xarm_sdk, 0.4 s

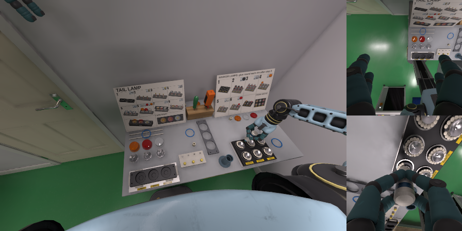R 328 -494 132, -6 16 -99, -94 -35 0, 0, tips 20 -4 130, 19 8 131, -19 8 130, -19 -7 131. L 490 284 647, 0 0 -100, 0 -100 0, 112, tips 19 66 131, 19 -66 131, -19 -66 131, -19 66 131. Base. Head -10 54. Camera 125 -15 713, 58 -11 -81, -18 -98 0
right.set_servo_cartesian([327.5, -493.8, 132.4, -179.9, 9.9, -69.5])
right.set_gripper_position(0)
right.move_thumb(19.9, -4.3, 129.9)
right.move_index(18.6, 7.7, 130.9)
right.move_middle(-18.6, 8.1, 130.3)
right.move_ring(-18.6, -7.2, 130.5)
left.set_servo_cartesian([489.6, 283.5, 646.6, -180.0, 0.1, 0.0])
left.set_gripper_position(850)
left.move_thumb(18.6, 66.1, 131.0)
left.move_index(18.6, -66.1, 131.0)
left.move_middle(-18.6, -66.1, 131.0)
left.move_ring(-18.6, 66.1, 131.0)
base.move(0.0, 0.0, 0.0)
head.move(-10.5, 54.0)

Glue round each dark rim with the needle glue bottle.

right.set_servo_cartesian([307.1, -491.3, 133.7, -179.9, 9.9, -69.5])
right.move_thumb(18.9, 4.0, 125.8)
right.move_index(18.6, -8.3, 122.9)
right.move_middle(-18.6, -6.0, 123.2)
right.move_ring(-18.6, 8.2, 122.5)
left.set_servo_cartesian([489.7, 283.6, 646.6, -180.0, 0.1, 0.0])
